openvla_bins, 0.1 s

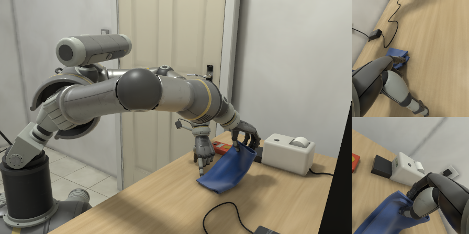R 225 99 982, 14 92 36, 91 -26 32, 12, tips 14 18 105, 17 37 99, 3 48 105, -11 60 102, -23 64 92. L 81 181 1051, -5 90 43, -18 -43 88, 69, tips 13 10 103, 20 -110 93, 5 -34 54, -8 -32 49, -18 -32 46. Camera 500, 3 -95 -30

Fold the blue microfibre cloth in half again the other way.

128 128 128 128 128 128 34 128 128 128 128 128 128 128 128 128 128 128 128 128 128 128 128 128 128 128 128 128 217 128 128 128 128 128 128 128 128 128 128 128 128 128 128 128
